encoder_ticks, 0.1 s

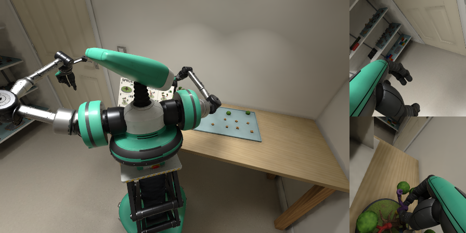R joints 54 51 -29 86 77 -75 -24, 588 -294 154, 2 3 -100, 76 65 3, 1, tips 16 35 124, 16 58 126, 7 45 63, -10 43 56, -22 42 50. L joints -8 110 36 115 81 -84 67, 475 368 331, 0 0 -100, -85 -53 0, 45, tips 15 -16 124, 24 -76 125, 6 -77 125, -10 -40 66, -21 -39 59. Torso joints 243. Base. Camera -538 44 835, 74 -24 -63, -28 -96 3
2662,2627,1714,3026,2926,1198,1771,1,16,35,124,16,58,126,7,45,63,-10,43,56,-22,42,50,1952,3297,2455,3354,2973,1095,2807,45,15,-16,124,24,-76,125,6,-77,125,-10,-40,66,-21,-39,59,243,0,0,2048

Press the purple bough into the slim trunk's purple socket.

2657,2625,1714,3023,2925,1203,1768,0,18,46,121,18,46,122,6,45,62,-11,43,55,-22,42,50,1951,3298,2455,3353,2973,1096,2807,46,15,-16,124,24,-76,125,6,-77,125,-10,-40,66,-21,-39,59,243,0,0,2048
